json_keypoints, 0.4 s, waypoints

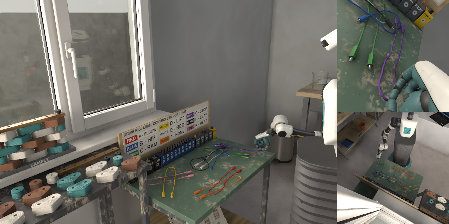R 365 -344 28, -4 0 -100, 94 -34 -4, 0, tips 17 37 108, 20 48 108, 7 45 63, -10 44 56, -22 42 50. Base. Camera 204 1264 783, 41 -86 -30, -91 -42 -4
{"arm": {"points": [370.0, -343.3, 148.1, 355.6, -340.1, 28.6, 374.4, -346.9, 27.8], "thumb": [17.4, 37.5, 108.0], "index": [19.6, 48.3, 107.5], "middle": [6.7, 45.3, 62.5], "ring": [-9.8, 43.6, 55.9], "little": [-22.0, 42.0, 50.5]}, "base": [0.0, 0.0, 0.000]}

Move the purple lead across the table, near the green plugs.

{"arm": {"points": [352.3, -341.5, 129.3, 333.5, -335.7, 10.5, 352.2, -342.5, 8.8], "thumb": [19.4, 52.0, 98.9], "index": [22.6, 36.9, 99.1], "middle": [6.7, 45.3, 62.7], "ring": [-9.9, 43.7, 55.9], "little": [-21.5, 41.7, 50.5]}}
